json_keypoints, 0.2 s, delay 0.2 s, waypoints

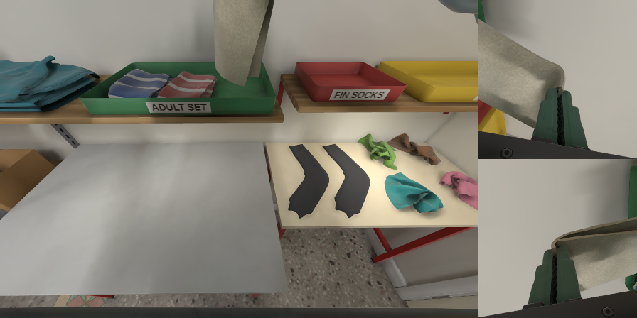R 592 -61 1386, 97 17 -18, -18 -1 -98, 2. L 596 34 1390, 89 -44 -16, 17 0 98, 3. Base. Head 0 46. Camera 200 0 1298, 70 0 -72, 0 -100 0
{"right": {"points": [475.3, -81.4, 1407.5, 593.7, -60.8, 1397.4, 589.7, -61.0, 1375.3]}, "left": {"points": [489.3, 86.0, 1408.8, 597.6, 33.7, 1401.5, 593.6, 33.6, 1378.8]}, "base": [0.0, 0.0, 0.000], "head": [0.002, 0.799]}

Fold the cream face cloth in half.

{"right": {"points": [475.5, -81.5, 1407.9, 593.5, -60.8, 1396.1, 589.9, -61.0, 1376.5]}, "left": {"points": [489.3, 86.0, 1409.2, 597.4, 33.7, 1400.1, 593.9, 33.6, 1380.4]}, "base": [-0.3, 0.2, 0.000], "head": [0.002, 0.813]}
